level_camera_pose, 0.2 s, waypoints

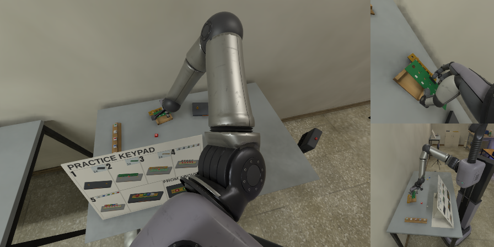R -102 615 432, 0 100 0, -40 0 92, 20, tips 14 17 91, 14 60 92, 5 38 53, -8 35 47. Base. Head -50 60. Camera 676, 0 86 51, 100 0 0
R474654358500600500460500592020t500500500i500500500m500500500r500500500 B500500500 E500500

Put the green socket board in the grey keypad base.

R485653361500600500467500594005t500507497i501490496
